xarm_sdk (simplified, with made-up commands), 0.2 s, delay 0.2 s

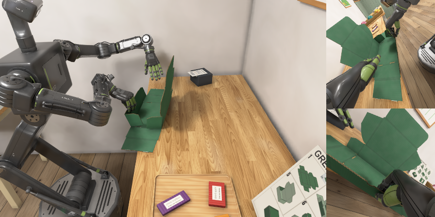R 402 107 864, 24 -4 -97, 96 -15 24, 0, tips 15 36 124, 22 49 125, 4 50 124, -13 49 122, -28 49 109. L 493 397 921, 0 0 -100, -29 96 0, 28, tips 55 -104 74, 26 -140 101, 4 -154 101, -17 -140 103, -40 -123 85. Base. Camera 631 -943 1543, -5 84 -55, 100 3 -5
right.set_servo_cartesian([401.9, 107.1, 863.5, 166.0, 0.2, 81.0])
right.set_gripper_position(0)
right.move_thumb(14.8, 35.9, 124.3)
right.move_index(21.6, 49.0, 125.3)
right.move_middle(4.0, 50.2, 124.3)
right.move_ring(-13.0, 49.1, 121.8)
right.move_little(-28.0, 48.6, 109.4)
left.set_servo_cartesian([492.8, 397.3, 920.7, -179.8, 0.2, -163.2])
left.set_gripper_position(249)
left.move_thumb(55.0, -103.9, 74.1)
left.move_index(26.3, -140.3, 101.0)
left.move_middle(4.3, -153.6, 101.5)
left.move_ring(-16.9, -140.4, 103.1)
left.move_little(-39.8, -122.8, 85.3)
base.move(0.0, 0.0, 0.0)

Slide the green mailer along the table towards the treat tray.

right.set_servo_cartesian([404.7, 75.2, 863.5, 166.1, 0.2, 83.9])
right.move_thumb(16.8, 51.4, 118.6)
right.move_index(20.4, 41.3, 122.3)
right.move_middle(4.1, 48.3, 123.2)
right.move_ring(-12.4, 46.5, 120.6)
right.move_little(-27.8, 48.4, 109.3)
left.set_servo_cartesian([492.8, 397.5, 920.6, -179.8, 0.2, -163.2])
left.set_gripper_position(250)
left.move_index(27.0, -143.2, 97.2)
left.move_middle(4.3, -153.7, 101.4)
left.move_ring(-18.0, -145.0, 97.3)
left.move_little(-40.3, -122.6, 84.9)
base.move(0.1, 0.2, 0.0)
